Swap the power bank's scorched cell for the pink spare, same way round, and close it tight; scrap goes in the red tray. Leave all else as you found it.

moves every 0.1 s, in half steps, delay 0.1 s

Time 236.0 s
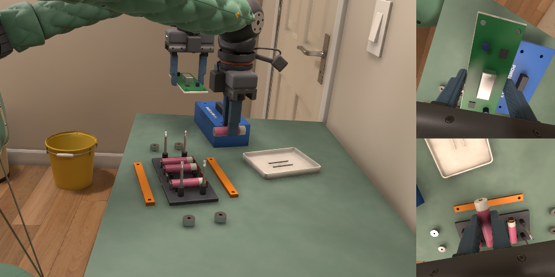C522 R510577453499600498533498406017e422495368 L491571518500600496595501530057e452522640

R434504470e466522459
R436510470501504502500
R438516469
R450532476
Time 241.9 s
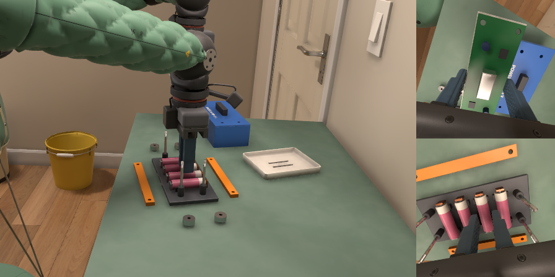C522 R493592443498600498530498404021e411505354 L491571518500600496595501530057e452522640

R497484503500484500500
R499478502500474500500
R501476502498466501500
R507480504498462501500e519508507
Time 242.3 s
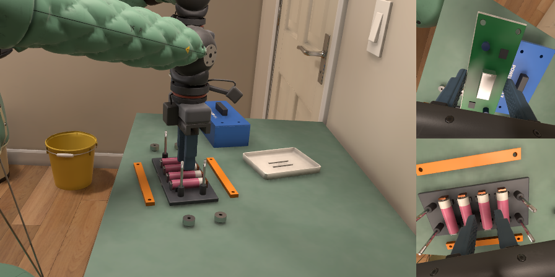C522 R493590443499600498541499409028e411505354 L491571518500600496595501530057e452522640

R513484509500462500500
R515488510500464500500
R516488512500462500500
R516492514500464500500
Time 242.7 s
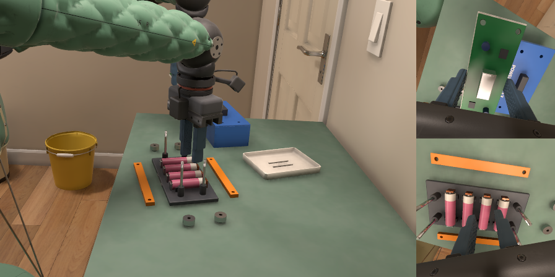C522 R497587444499600497565498424028e413506355 L491571518500600496595501530057e452522640

R518496512499464498500
R520496511499462498500
R520496511500462500500
R520496513500462500500
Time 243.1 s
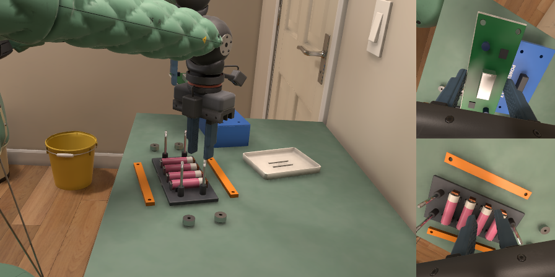C522 R502586446500600497583498445028e417505358 L491571518500600496595501530057e452522640

R520496513500464500500
R520496513500464500500e533514516
R520498513500462500500
R520500511501462498500
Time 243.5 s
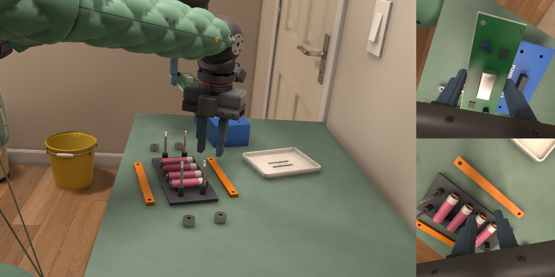C522 R508586449501600497596499474028e423507361 L491571518500600496595501530057e452522640

R518502514499462498500
R516504512500464500500
R516508512500464500500
R512514507500464500500
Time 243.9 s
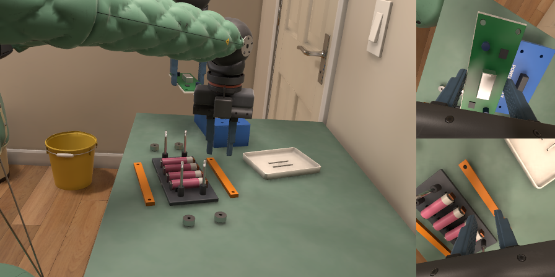C522 R513588452502600498600499502028e426508364 L491571518500600496595501530057e452522640

R508518506500464500500
R503520503499470498500
R499520502499476498500
R499520502
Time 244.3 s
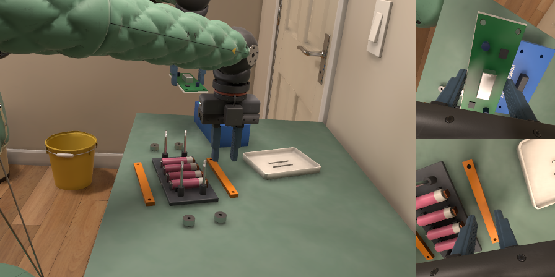C522 R515592453502600498597498524028e428510364 L491571518500600496595501530057e452522640

R499520502500496500500
R497516503e516518504
R496510501e513516503
R496508501e513504509
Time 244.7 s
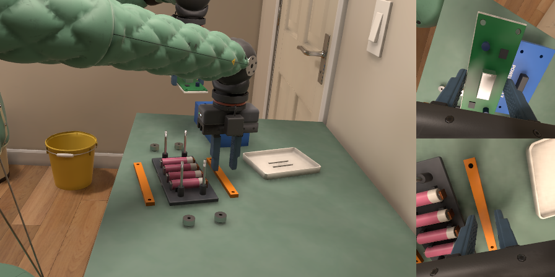C522 R515596454502600498595498530028e430512364 L491571518500600496595501530057e452522640

R498510501e512492515
R499512502e513488517
R499508502e513488517
R497504503e514494513
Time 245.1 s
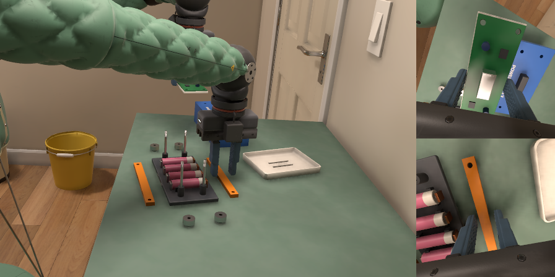C522 R515599454503600498595498530028e430511365 L491571518500600496595501530057e452522640

Re513502509
R498498501
hold
hold
